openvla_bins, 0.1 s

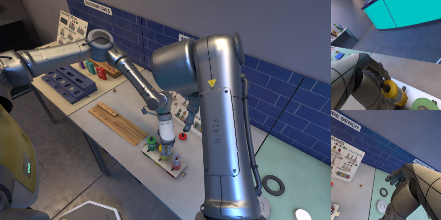R 105 20 528, -1 70 72, 87 -35 35, 104, tips 9 -10 133, 25 112 135, 7 113 135, -11 113 131. L -7 179 917, -4 70 71, -26 -70 67, 37, tips 14 -22 134, 26 -75 135, 7 -76 135, -11 -47 60. Base. Camera 892, 1 -70 -72

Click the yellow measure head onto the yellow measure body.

128 128 128 128 128 128 255 128 128 128 128 128 128 128 128 128 128 128 128 128 128 128 128 128 128 100 128 130 128 128 126 128 128 126 128 128 128 128 128 128 128
